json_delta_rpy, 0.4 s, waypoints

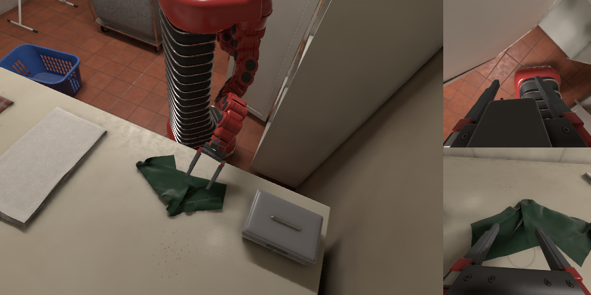R -307 -711 952, -65 -48 -59, -59 81 0, 80. L 407 169 698, 0 0 -100, 0 -100 0, 80. Camera -451 -1032 1750, 29 45 -84, 92 -38 12

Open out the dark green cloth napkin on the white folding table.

{"right": {"position": {"x": -30.0, "y": 26.7, "z": -12.2}, "rotation": {"roll": 2.5, "pitch": -3.6, "yaw": -3.1}, "grip": 0.50}, "left": {"position": {"x": 0.1, "y": -0.1, "z": -1.0}, "rotation": {"roll": -0.1, "pitch": 0.0, "yaw": 0.0}}}
